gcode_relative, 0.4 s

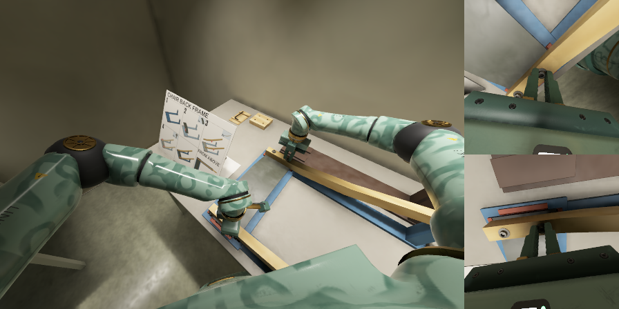R 511 -379 68, 0 0 -100, -76 -65 0, 13. L 288 -62 67, 0 0 -100, -91 41 0, 12. Base. Head -14 49. Camera 130 -20 606, 64 -16 -75, -25 -97 0

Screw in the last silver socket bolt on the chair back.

T1 G91 G1 X0.3 Y-0.1 Z0.1 A0.0 B0.0 C0.0 S9.3
T2 G91 G1 X0.0 Y0.0 Z0.0 A0.0 B0.0 C0.0 S9.0
